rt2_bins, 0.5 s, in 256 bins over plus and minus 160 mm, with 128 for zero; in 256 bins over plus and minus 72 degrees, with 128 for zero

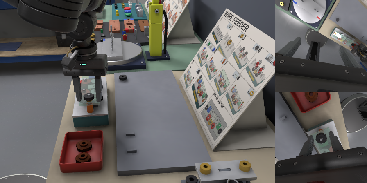R 346 -365 95, -1 -1 -100, -89 46 0, 45. L 457 -10 447, 0 0 -100, 0 -100 0, 110. Camera 196 -1110 504, 33 82 -47, 93 -38 -2

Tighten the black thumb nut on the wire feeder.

0 128 128 128 128 128 160 151 128 128 128 128 128 128 0
